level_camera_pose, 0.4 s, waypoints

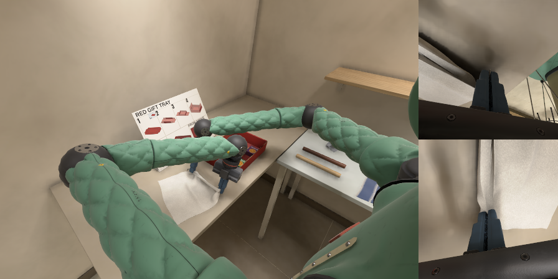R -57 673 701, -23 94 -26, -53 -34 -78, 2. L 71 671 581, -23 94 -25, 87 8 -49, 2. Base. Camera 701, 2 58 82, 100 -3 0
R486668425477594474447466422002 L518668395477594475587508451002 B500500500

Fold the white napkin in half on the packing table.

R485667426476594475447466422022 L518668395477594475587508451022
